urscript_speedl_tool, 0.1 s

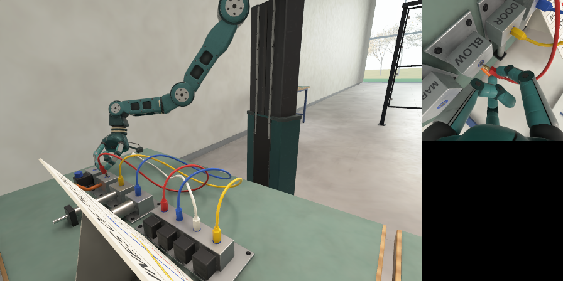R -386 303 688, -7 49 -87, -3 -87 -48, 21, tips 0 29 104, 15 8 152, -9 5 151. Base. Camera 387, -1 30 95, 100 4 0

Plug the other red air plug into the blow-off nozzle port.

speedl(in_tool([0.000, 0.000, 0.000, 0.00, 0.00, 0.00]), a=5)
rq_move(245)
set_thumb([0.000, 0.000, 0.000])
set_index([0.000, 0.000, 0.000])
set_middle([0.000, 0.000, 0.000])
set_base([0.000, 0.000, 0.00])
